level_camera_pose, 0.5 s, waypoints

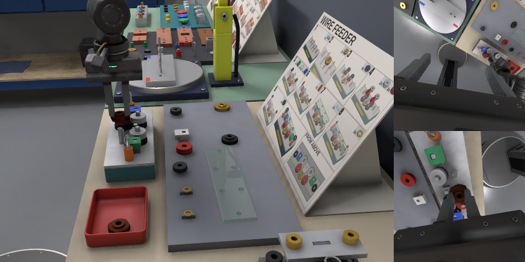R -174 396 852, 0 100 0, -99 0 -11, 21. L -174 57 1118, 0 100 0, 38 0 -93, 110. Camera 504, -1 47 88, 100 2 0
R457599463500600500401500489021 L456514529500600500538500407110

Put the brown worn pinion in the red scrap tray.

R458593447500600500401500489018
